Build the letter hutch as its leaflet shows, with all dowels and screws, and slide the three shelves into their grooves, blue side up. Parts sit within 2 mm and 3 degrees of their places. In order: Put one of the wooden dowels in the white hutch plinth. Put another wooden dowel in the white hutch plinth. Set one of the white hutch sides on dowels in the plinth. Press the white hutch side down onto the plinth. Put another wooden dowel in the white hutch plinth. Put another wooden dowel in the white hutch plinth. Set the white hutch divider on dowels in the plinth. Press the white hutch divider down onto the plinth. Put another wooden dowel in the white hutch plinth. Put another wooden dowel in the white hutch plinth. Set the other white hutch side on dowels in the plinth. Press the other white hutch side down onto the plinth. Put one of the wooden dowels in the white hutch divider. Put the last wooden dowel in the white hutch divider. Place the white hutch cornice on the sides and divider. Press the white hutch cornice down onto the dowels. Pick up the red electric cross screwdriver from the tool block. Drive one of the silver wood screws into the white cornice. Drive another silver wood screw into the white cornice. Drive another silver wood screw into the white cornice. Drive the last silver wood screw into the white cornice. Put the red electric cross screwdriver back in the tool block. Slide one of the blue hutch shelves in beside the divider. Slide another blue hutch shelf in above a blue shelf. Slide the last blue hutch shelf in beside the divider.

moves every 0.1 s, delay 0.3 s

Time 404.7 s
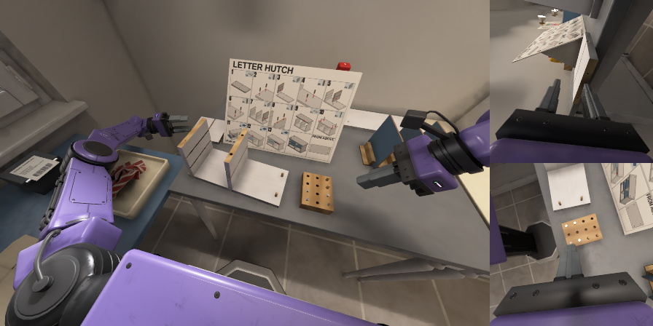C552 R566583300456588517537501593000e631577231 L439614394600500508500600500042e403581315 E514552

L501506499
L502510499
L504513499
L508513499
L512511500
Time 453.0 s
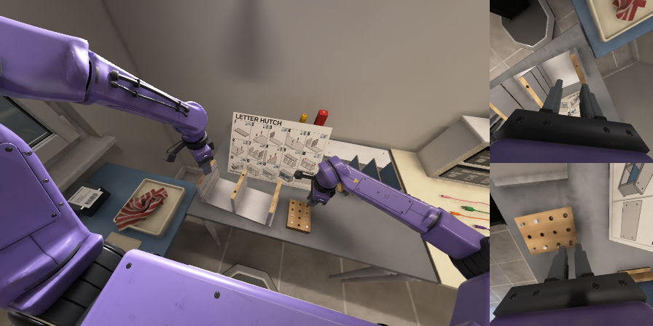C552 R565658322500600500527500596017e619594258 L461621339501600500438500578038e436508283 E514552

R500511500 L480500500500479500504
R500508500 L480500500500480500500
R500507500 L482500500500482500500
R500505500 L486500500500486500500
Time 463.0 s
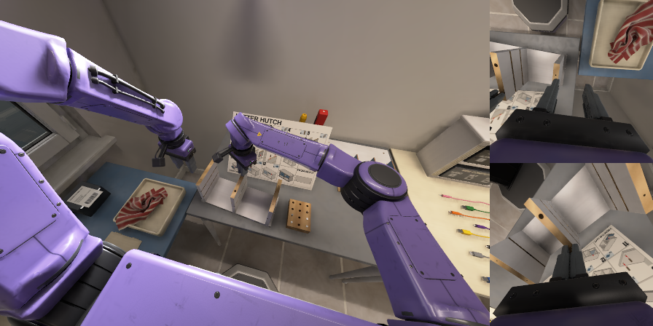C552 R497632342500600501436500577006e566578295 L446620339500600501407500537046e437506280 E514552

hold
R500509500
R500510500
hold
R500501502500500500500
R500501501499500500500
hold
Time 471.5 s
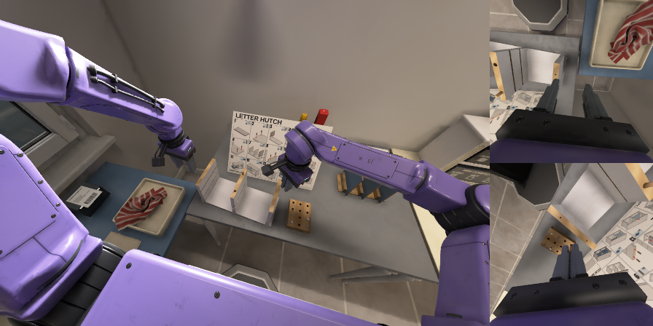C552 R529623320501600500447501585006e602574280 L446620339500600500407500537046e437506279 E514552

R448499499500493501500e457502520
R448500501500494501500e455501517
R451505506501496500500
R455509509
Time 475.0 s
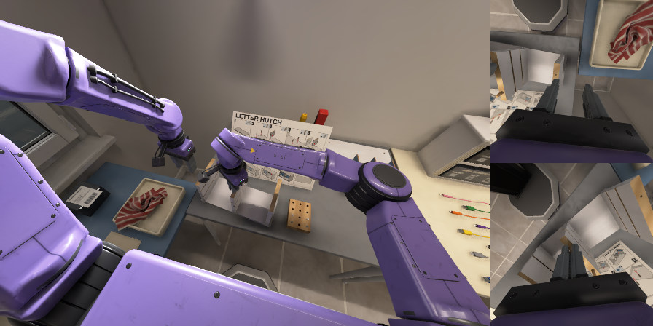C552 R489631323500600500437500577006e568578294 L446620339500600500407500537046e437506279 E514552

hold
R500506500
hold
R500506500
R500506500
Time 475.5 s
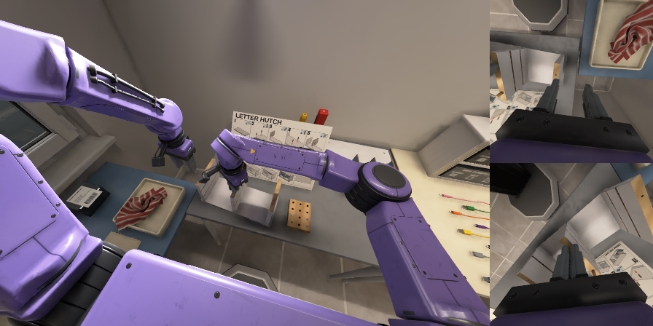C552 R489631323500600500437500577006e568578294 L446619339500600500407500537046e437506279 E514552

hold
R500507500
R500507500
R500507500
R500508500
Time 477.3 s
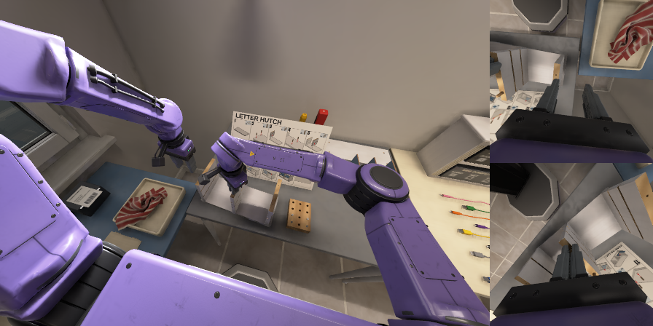C552 R489634323500600501437499577006e567579294 L446619339500600501407500537046e437506280 E514552

hold
hold
hold
hold
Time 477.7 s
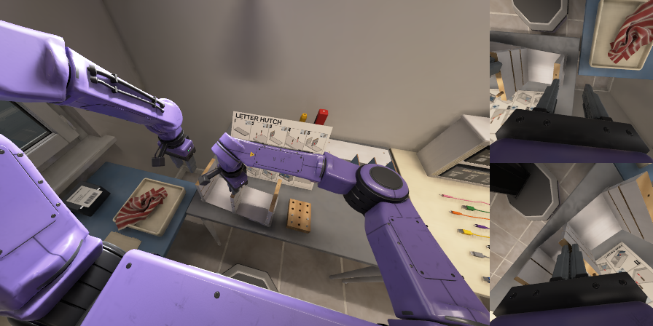C552 R489634323500600500437500577006e568579294 L446619339500600500407500537046e437506279 E514552

hold
R499499500500500500515
R500499500500500500512
hold
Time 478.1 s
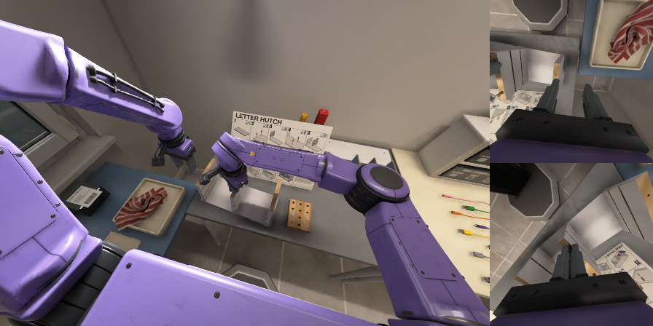C552 R489634323500600500437500577006e568579294 L446619339500600500407500537046e437506279 E514552

hold
hold
hold
R500497500
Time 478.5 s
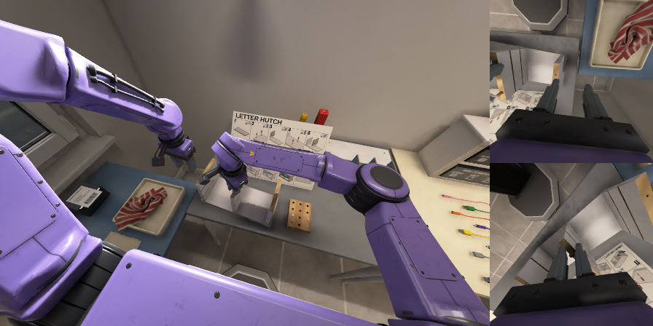C552 R489634323500600500437500577018e568579294 L446619339500600500407500537046e437506279 E514552

R500494500
R500487500
R501483500500499500482
R503484499
R504490498
R504498498
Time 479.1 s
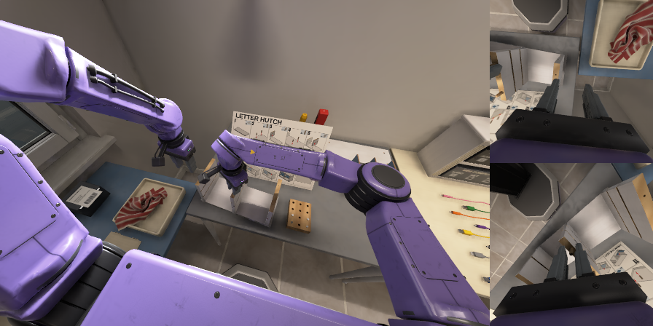C552 R489631323500600500437500577018e568578294 L446620339500600500407500537046e437506279 E514552

R502503499
hold
hold
hold
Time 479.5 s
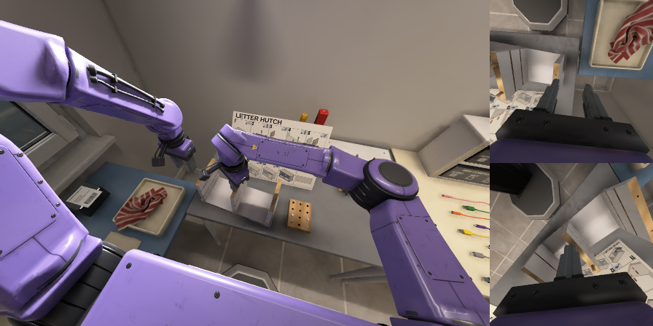C552 R490627323500600500436500577000e569575294 L446619339500600500407500537046e437506279 E514552

R500500499
R500501499
hold
R500502499
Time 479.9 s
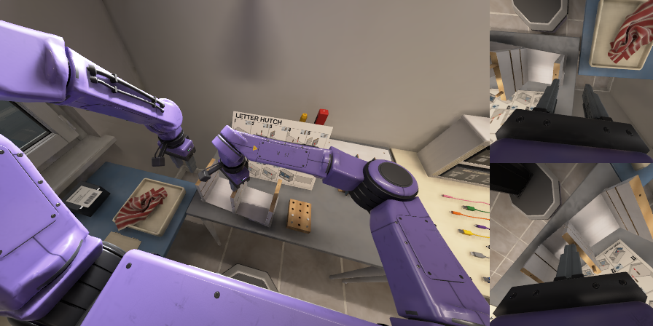C552 R490628323500600500436500577000e569576294 L446620339500600500407500537046e437506279 E514552

hold
R500502499
R500502500
R500502500
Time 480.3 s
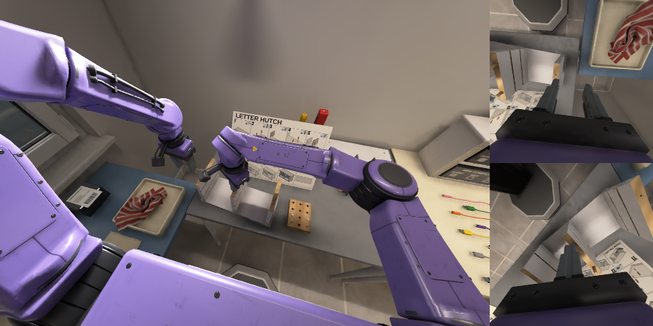C552 R490629322500600500436500577000e569576294 L446620339500600500407500537046e437506279 E514552

R499502500
hold
R500502500
R500502500
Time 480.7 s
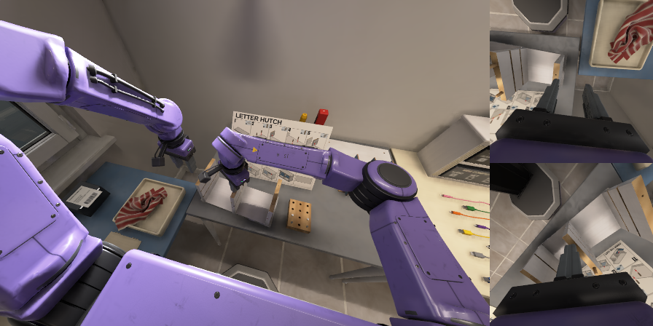C552 R490629322500600500436500577000e569576294 L446620339500600500407500537046e437506279 E514552

R500502500
R500502500
hold
R501502500
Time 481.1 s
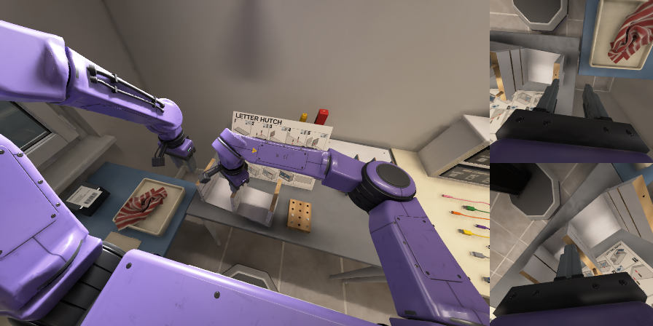C552 R490630322500600500436500577000e569577294 L446620339500600500407500537046e437506279 E514552

R501503500
R501504500
R500505500
hold
R500506500
R501507500
R500508498
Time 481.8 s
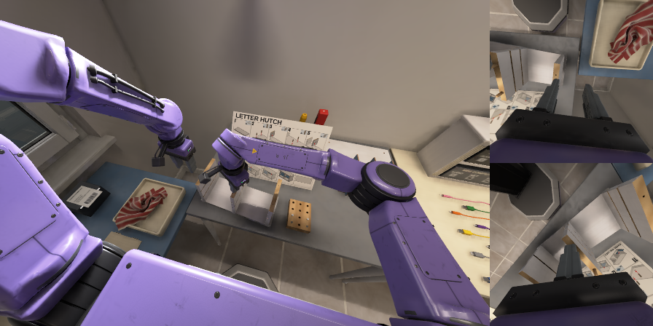C552 R490630323500600501436499577000e569577294 L446620339500600500407500537046e437506280 E514552

hold
R500509498
R500510498
R500511498499500500500
R500511499
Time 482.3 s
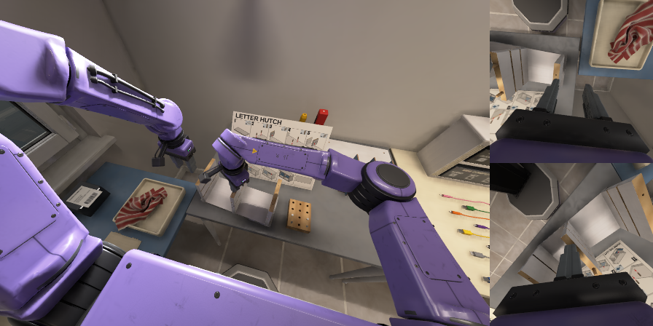C552 R490630323500600501436499577000e569577294 L446620339500600501407500537046e437506280 E514552

R500512499
R500512499
R500512500
hold
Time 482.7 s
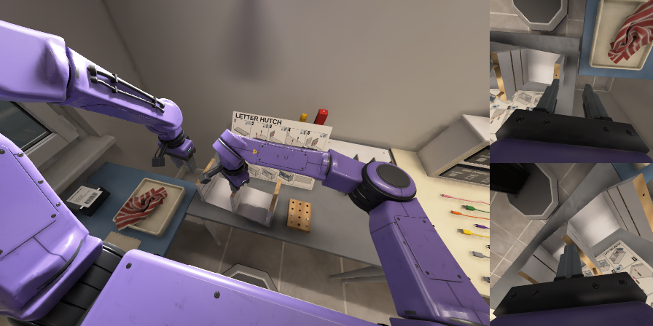C552 R490631323499600502436498577000e569577294 L446619339500600501407500537046e437506280 E514552

R500513500
R500514500
hold
R500514500
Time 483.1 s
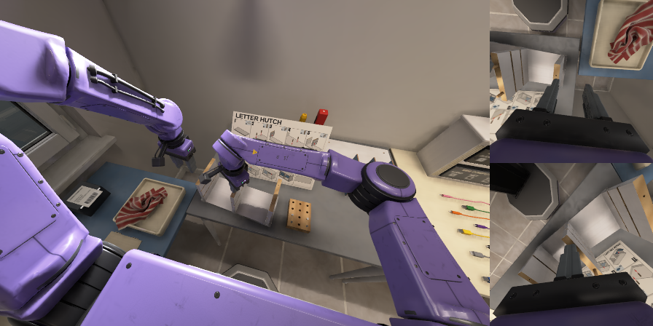C552 R490631323499600502436498577000e569577294 L446619339500600501407500537046e437506280 E514552

R500515500
hold
R500515500
R500516500
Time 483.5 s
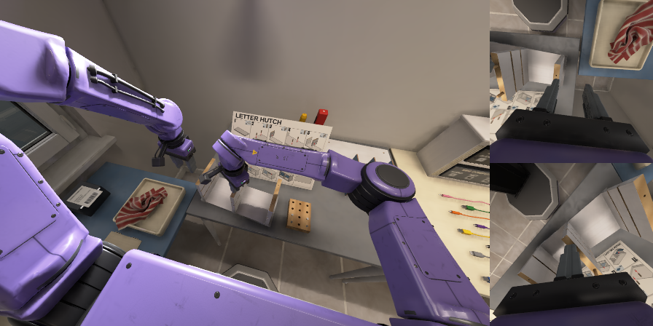C552 R490631323499600502436498577000e569578295 L446619339500600501407500537046e437506280 E514552

hold
R500517500
R500517500
R501518500
R501518500
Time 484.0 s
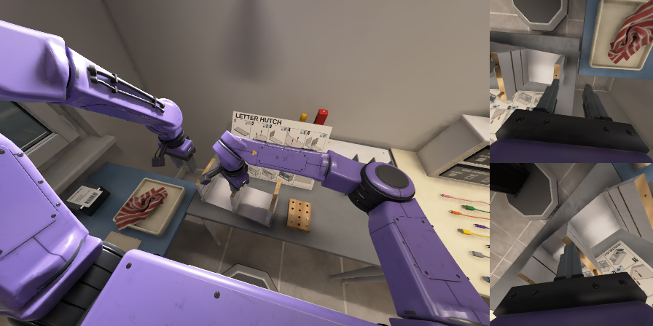C552 R490632323499600502436498577000e569578295 L446619339500600501407500537046e437506280 E514552

R500519499
R500519499
R500519499
R500501502499500500500
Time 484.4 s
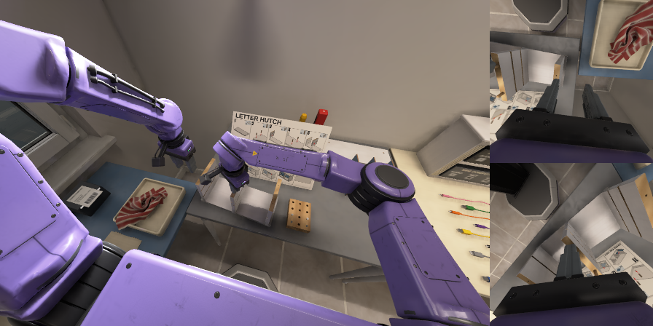C552 R490632323499600502436498577000e569578295 L446619339500600501407500537046e437506280 E514552

R500501501
hold
R500501499499500500500
hold
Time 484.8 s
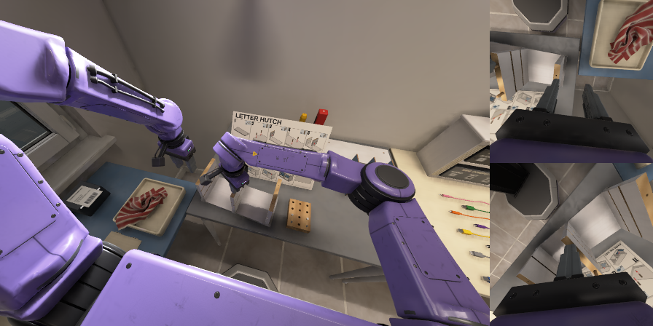C552 R490632323499600502436498577000e570578294 L446619339500600500407500537046e437506279 E514552

hold
hold
R500498498499500499500
R500494498
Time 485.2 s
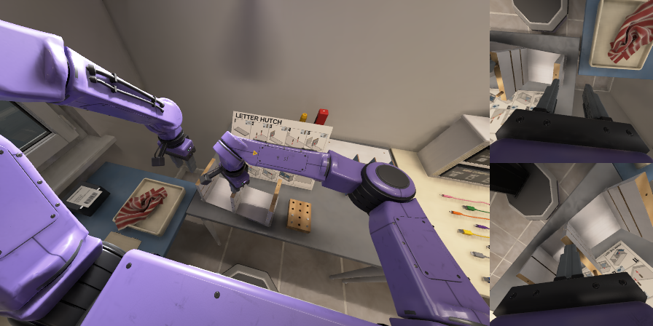C552 R490632323499600502436498577000e569578294 L446619339500600501407500537046e437506279 E514552

R501488502498500499500
R503485507
R507489516
R510495524
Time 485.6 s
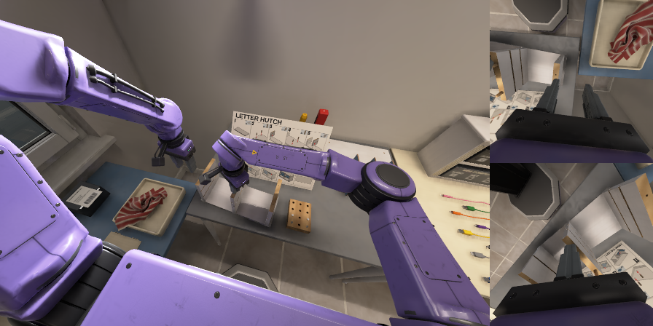C552 R490630322500600500436500577000e569576294 L446619339500600500407500537046e437506279 E514552

R513500530
R513501530
R512501529
R510500526
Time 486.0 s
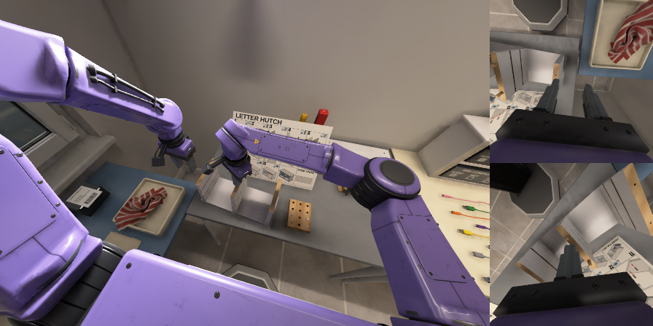C552 R493627330500600499436501577000e568574294 L446619339500600500407500537046e437506279 E514552

R506501518
R503503509
R501503503
R501502501
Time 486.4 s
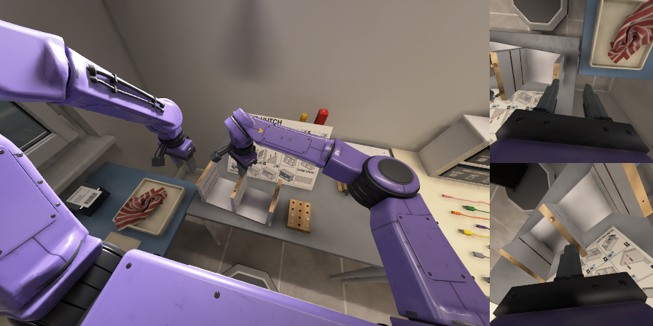C552 R497627340500600499436501577000e567573294 L446619339500600500407500537046e437506279 E514552

hold
hold
R500501500
hold
R500502500
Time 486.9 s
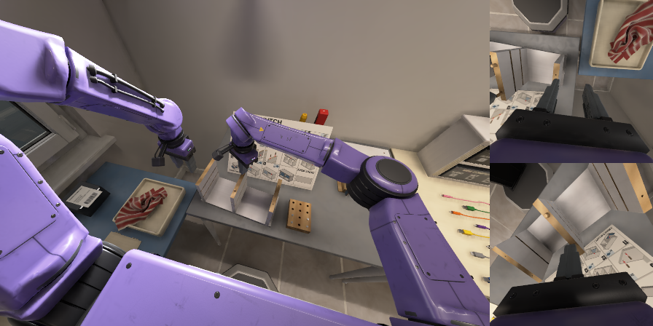C552 R497628341500600499436501577000e567573294 L446619339500600500407500537046e437506279 E514552

hold
R500502500
R500502500
R500503500
hold
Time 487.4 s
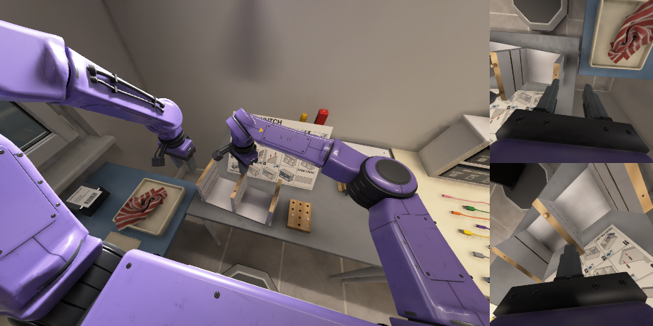C552 R497629341500600499436501577000e567573294 L446619339500600500407500537046e437506279 E514552

R500502500
R500502500
R500503500
hold
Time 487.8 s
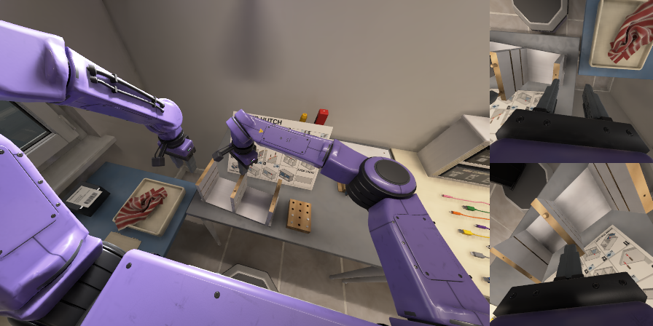C552 R497630341501600499436501577000e567574294 L446619339500600500407500537046e437506279 E514552

R500503500
R500504500
hold
R501505500
R501506500
R501507500
hold
R501508500
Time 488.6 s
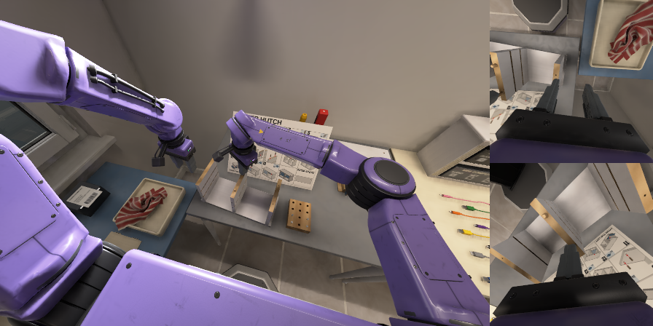C552 R497630341500600500436500577000e567574294 L446619339500600501407500537046e437506280 E514552

R501509500
hold
R501510499
hold
R501511499
R500512500
hold
R500513500
hold
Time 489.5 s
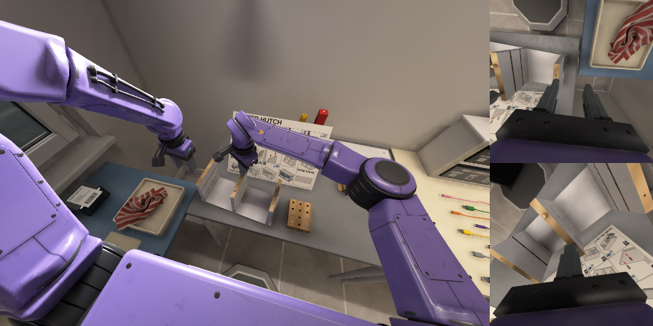C552 R497630341500600501436500577000e567575295 L446619339500600501407500537046e437506280 E514552

R500514499
hold
R502514499
R503514499
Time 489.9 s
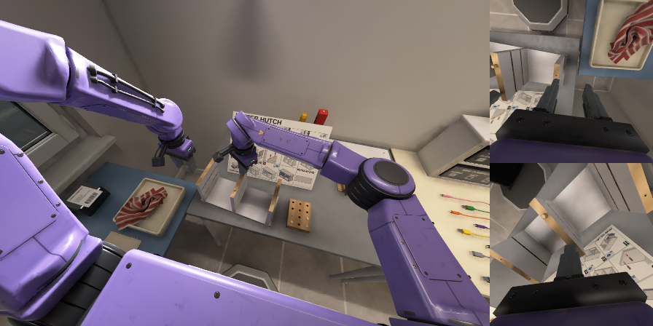C552 R497631342500600501436499577000e567575295 L446619339500600501407500537046e437506280 E514552

R502514499
R502515499
hold
R502516499
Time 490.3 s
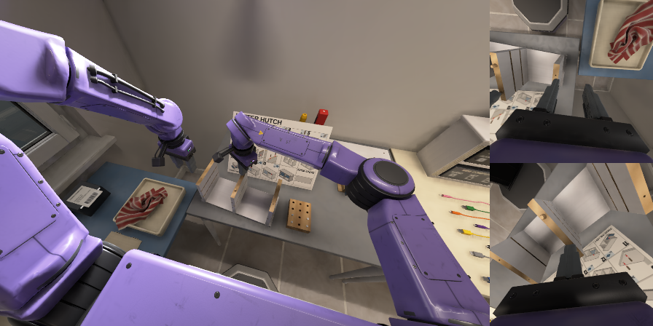C552 R497631342500600501436499577000e567575295 L446619339500600501407500537046e437506280 E514552

R502516499
R502517498
R502517498
R502518498
R501518499
R501518499
R501519499
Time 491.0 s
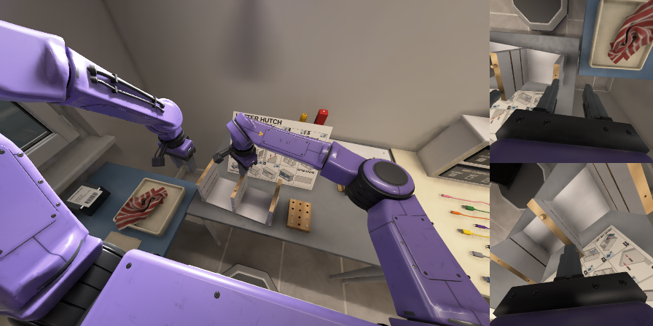C552 R497632342500600501436499577000e567575295 L446619339500600501407500537046e437506280 E514552

R502520499
hold
R502520499
R500501503500500500500
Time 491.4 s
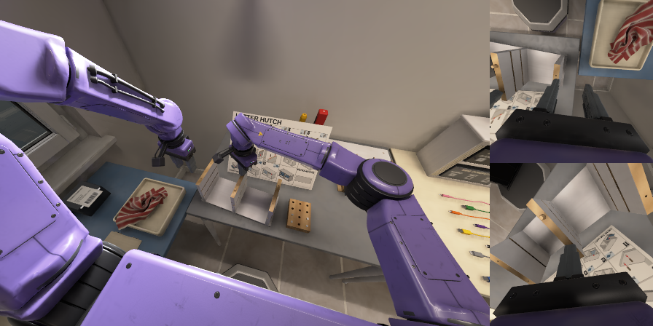C552 R497632342500600501436499577000e567576295 L446619339500600501407500537046e437506280 E514552

hold
hold
hold
hold
hold
